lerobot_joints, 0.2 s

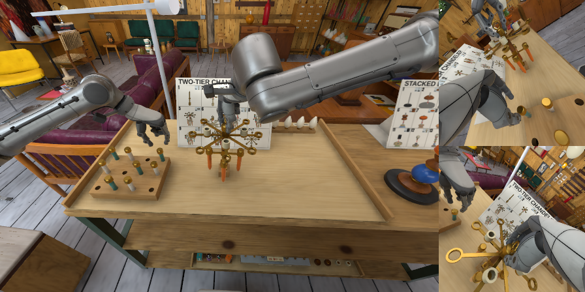R joints 110 52 -92 130 68 -67 94, 556 0 1037, -1 0 -100, 96 27 -1, 20, tips 16 33 133, 26 70 135, 6 67 135, -11 47 60. L joints 49 68 -34 116 101 -71 -22, 582 245 938, 0 0 -100, -26 97 0, 21, tips 14 -25 135, 16 -78 136, 7 -47 80, -11 -44 71. Torso joints 630. Base. Camera 139 4 1335, 74 3 -67, 4 -100 0
{"right_j1.pos": 109.9, "right_j2.pos": 51.9, "right_j3.pos": -91.5, "right_j4.pos": 130.4, "right_j5.pos": 67.7, "right_j6.pos": -67.4, "right_j7.pos": 94.5, "right_grip.pos": 19, "right_thumb_x.pos": 15.7, "right_thumb_y.pos": 33.0, "right_thumb_z.pos": 133.4, "right_index_x.pos": 26.1, "right_index_y.pos": 70.1, "right_index_z.pos": 135.2, "right_middle_x.pos": 6.2, "right_middle_y.pos": 67.4, "right_middle_z.pos": 135.0, "right_ring_x.pos": -10.7, "right_ring_y.pos": 46.7, "right_ring_z.pos": 60.3, "left_j1.pos": 49.4, "left_j2.pos": 68.3, "left_j3.pos": -34.1, "left_j4.pos": 115.7, "left_j5.pos": 100.7, "left_j6.pos": -71.4, "left_j7.pos": -22.4, "left_grip.pos": 21, "left_thumb_x.pos": 14.3, "left_thumb_y.pos": -24.7, "left_thumb_z.pos": 134.5, "left_index_x.pos": 16.0, "left_index_y.pos": -77.6, "left_index_z.pos": 135.9, "left_middle_x.pos": 6.9, "left_middle_y.pos": -46.9, "left_middle_z.pos": 80.0, "left_ring_x.pos": -10.7, "left_ring_y.pos": -43.5, "left_ring_z.pos": 70.9, "t1.pos": 629.8, "forward.pos": 0.0, "left.pos": 0.0, "turn_left.pos": 0.0}

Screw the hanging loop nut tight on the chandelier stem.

{"right_j1.pos": 114.6, "right_j2.pos": 44.7, "right_j3.pos": -92.8, "right_j4.pos": 128.3, "right_j5.pos": 74.6, "right_j6.pos": -82.6, "right_j7.pos": 119.4, "right_grip.pos": 4, "right_thumb_x.pos": 15.7, "right_thumb_y.pos": 47.2, "right_thumb_z.pos": 128.8, "right_index_x.pos": 24.6, "right_index_y.pos": 62.8, "right_index_z.pos": 133.5, "right_middle_x.pos": 6.1, "right_middle_y.pos": 61.8, "right_middle_z.pos": 132.8, "right_ring_x.pos": -10.7, "right_ring_y.pos": 46.1, "right_ring_z.pos": 60.4, "left_j1.pos": 49.4, "left_j2.pos": 68.3, "left_j3.pos": -34.1, "left_j4.pos": 115.7, "left_j5.pos": 100.7, "left_j6.pos": -71.4, "left_j7.pos": -22.4, "left_grip.pos": 21, "left_thumb_x.pos": 14.0, "left_thumb_y.pos": -24.8, "left_thumb_z.pos": 134.5, "left_index_x.pos": 15.8, "left_index_y.pos": -77.1, "left_index_z.pos": 135.9, "left_middle_x.pos": 6.7, "left_middle_y.pos": -47.0, "left_middle_z.pos": 79.5, "left_ring_x.pos": -10.7, "left_ring_y.pos": -43.7, "left_ring_z.pos": 70.5, "t1.pos": 629.6, "forward.pos": 0.0, "left.pos": 0.1, "turn_left.pos": 0.0}
